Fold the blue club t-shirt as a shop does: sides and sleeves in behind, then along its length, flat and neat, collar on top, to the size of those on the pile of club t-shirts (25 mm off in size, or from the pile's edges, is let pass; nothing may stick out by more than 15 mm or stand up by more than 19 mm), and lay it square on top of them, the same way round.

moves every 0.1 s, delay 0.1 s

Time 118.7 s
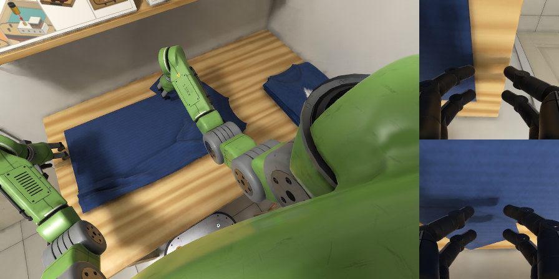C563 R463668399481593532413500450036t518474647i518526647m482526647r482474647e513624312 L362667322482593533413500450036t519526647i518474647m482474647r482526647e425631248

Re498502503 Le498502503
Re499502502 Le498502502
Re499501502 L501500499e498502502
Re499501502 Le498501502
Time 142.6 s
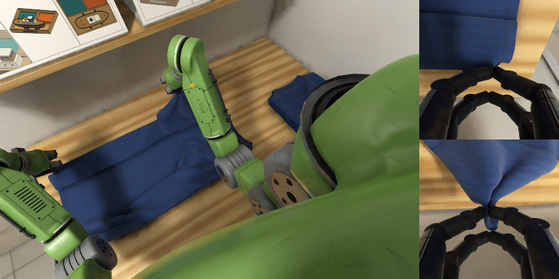C563 R474632375474585546413500451000t518490644i518506643m482505642r482495642e521629297 L371655310480592535413500450000t518509645i518498642m482495643r482505642e432634240

hold
R501499499
hold
hold
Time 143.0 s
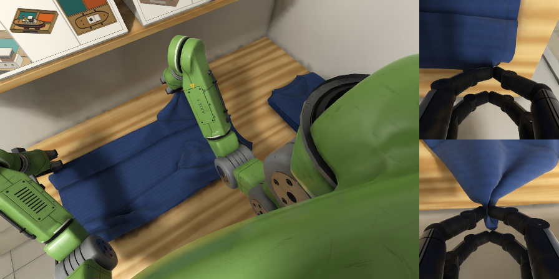C562 R474632376474585546413500451000t518490644i518506643m482505642r482495642e521629297 L371655311480591535413500450000t518509645i518498642m482495643r482505642e432634241

hold
hold
hold
hold
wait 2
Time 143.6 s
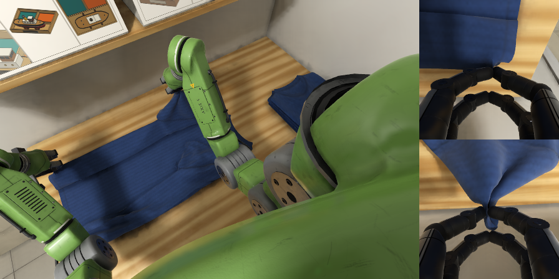C563 R474632376474585546413500451000t518490644i518506643m482505642r482495642e521629297 L371655311480591535413500450000t518509645i518498642m482495643r482505642e432634240

hold
R498501505502500501500 L499500501
R495503510503500502500 L498501503500500501500
R493504512503500503500 L498502504501500501500
R493505512503500502500 L498502504
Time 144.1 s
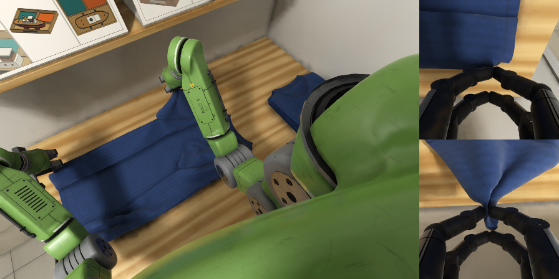C562 R472633379473583548413500451000t518490644i518506643m482505642r482495642e521630298 L370656312479591535413500450000t518509645i518498642m482495643r482505642e432634241

R493504512504500502500 L498501504
R493504511504500502500 L498501504501500501500
R494504512504500502500 L499501504
R494504512504500503500 L498501503
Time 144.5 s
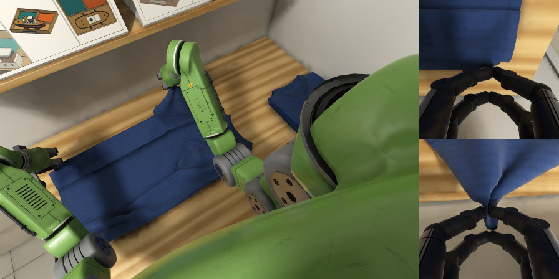C563 R469636384471580552413500451000t518490644i518506643m482505642r482495642e520631298 L369657314479591537413500450000t518509645i518498642m482495643r482505642e431634241

R493504512504500503500 L498501504501500500500
R493504512504500502500 L498502504
R493504511503499502500 L498502504501500501500
R494504510503500502500 L499501503
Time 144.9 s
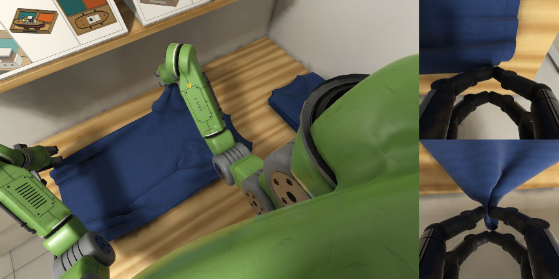C563 R466637390468577556413500451000t518490644i518506643m482505642r482495642e519631300 L368657316479590537413500450000t518509645i518498642m482495643r482505642e430634242

R497501506 L500500501
R500500501501500501500 L500499500
hold
hold
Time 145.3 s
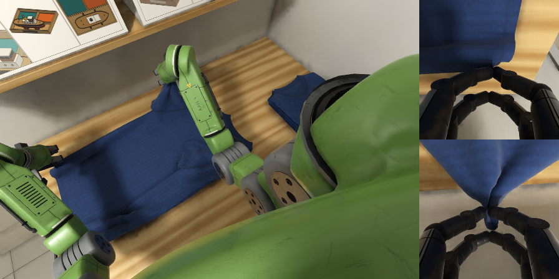C563 R464638393467574558413500451000t518490644i518506643m482505642r482495642e519631300 L368658317478590538413500450000t518509645i518498642m482495643r482505642e430634243

hold
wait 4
R502499498 L501499498
R507496488 L503497495501500500500
R513493478 L505494492501500501500
